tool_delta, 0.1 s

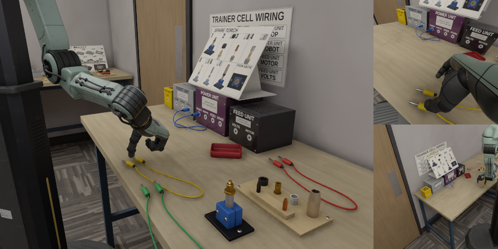R -147 381 873, -34 90 29, 72 5 69, 46, tips 20 11 148, 19 101 149, 8 52 90, -14 49 80. Base. Camera 430, 0 32 95, 100 1 0

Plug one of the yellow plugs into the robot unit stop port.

R503513507489500494501t500500500i500501501m500500499r500500500 B500500500
